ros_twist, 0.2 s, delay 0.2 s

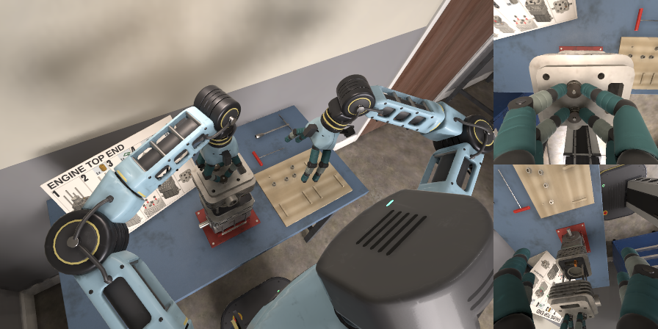R 378 -179 343, 8 30 -95, -97 25 0, 112, tips 19 -66 131, 19 66 131, -19 66 131, -19 -66 131. L 440 40 346, 0 1 -100, 1 -100 -1, 14, tips 19 13 130, 19 -18 130, -19 -15 130, -19 12 130. Base. Camera 117 174 923, 45 -30 -84, -48 -88 6

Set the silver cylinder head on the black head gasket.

right_twist: {linear: {x: 0.000, y: 0.002, z: 0.000}, angular: {x: 0.00, y: 0.00, z: 0.00}}
right_gripper: {position: 0.112}
right_thumb: {thumb_x: 0.000, thumb_y: 0.000, thumb_z: 0.000}
right_index: {index_x: 0.000, index_y: 0.000, index_z: 0.000}
right_middle: {middle_x: 0.000, middle_y: 0.000, middle_z: 0.000}
right_ring: {ring_x: 0.000, ring_y: 0.000, ring_z: 0.000}
left_twist: {linear: {x: 0.000, y: 0.002, z: 0.000}, angular: {x: 0.00, y: 0.00, z: 0.00}}
left_gripper: {position: 0.000}
left_thumb: {thumb_x: 0.000, thumb_y: 0.000, thumb_z: 0.000}
left_index: {index_x: 0.000, index_y: 0.000, index_z: 0.000}
left_middle: {middle_x: 0.000, middle_y: 0.000, middle_z: 0.000}
left_ring: {ring_x: 0.000, ring_y: 0.000, ring_z: 0.000}
cmd_vel: {linear: {x: 0.000, y: 0.000}, angular: {z: 0.00}}
